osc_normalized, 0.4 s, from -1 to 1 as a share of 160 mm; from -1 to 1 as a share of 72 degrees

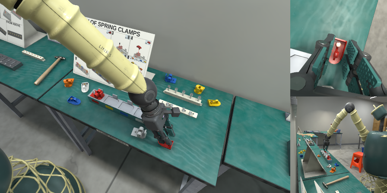R 643 -446 60, 13 -41 -90, -95 -30 0, 25. Base. Camera 377 -571 637, 48 42 -77, 67 -74 1

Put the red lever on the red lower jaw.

[-0.005, 0.009, -0.065, 0.000, 0.000, 0.000, 0.55, 0.000, 0.000, 0.000]
